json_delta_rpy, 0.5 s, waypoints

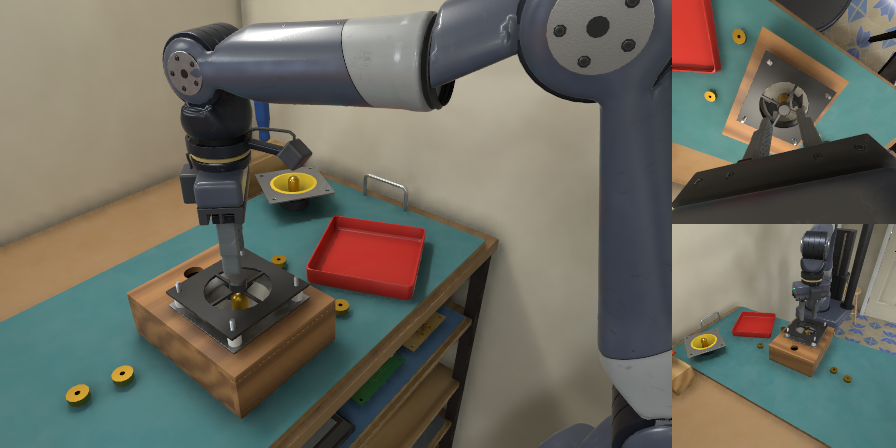R 512 177 163, 0 1 -100, -79 61 1, 37. Camera 67 421 511, 62 -58 -53, -68 -73 0

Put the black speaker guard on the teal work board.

{"arm": {"position": {"x": -0.7, "y": 0.5, "z": -40.6}, "rotation": {"roll": -0.2, "pitch": 0.1, "yaw": -0.1}}}
